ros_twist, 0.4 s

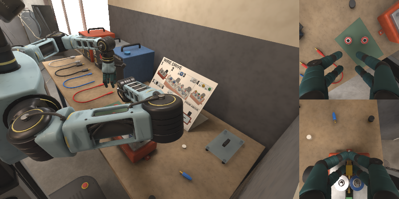R 384 -219 938, 0 -50 -87, -100 0 0, 0, tips 19 -7 128, 19 4 127, -19 12 130, -19 -12 130. L 439 150 1001, 0 0 -100, -64 -77 0, 28, tips 19 22 131, 19 -22 131, -19 -21 131, -19 22 131. Base. Camera 92 -562 1456, 55 60 -58, 76 -65 6

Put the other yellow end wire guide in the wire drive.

right_twist: {linear: {x: -0.001, y: -0.006, z: -0.006}, angular: {x: 0.00, y: 0.00, z: 0.00}}
right_gripper: {position: 0.000}
right_thumb: {thumb_x: 0.000, thumb_y: 0.000, thumb_z: 0.000}
right_index: {index_x: 0.000, index_y: 0.000, index_z: 0.000}
right_middle: {middle_x: 0.000, middle_y: 0.000, middle_z: 0.000}
right_ring: {ring_x: 0.000, ring_y: 0.000, ring_z: 0.000}
left_twist: {linear: {x: 0.000, y: 0.000, z: 0.000}, angular: {x: 0.00, y: 0.00, z: 0.00}}
left_gripper: {position: 0.028}
left_thumb: {thumb_x: 0.000, thumb_y: 0.000, thumb_z: 0.000}
left_index: {index_x: 0.000, index_y: 0.000, index_z: 0.000}
left_middle: {middle_x: 0.000, middle_y: 0.000, middle_z: 0.000}
left_ring: {ring_x: 0.000, ring_y: 0.000, ring_z: 0.000}
cmd_vel: {linear: {x: 0.000, y: 0.000}, angular: {z: 0.000}}
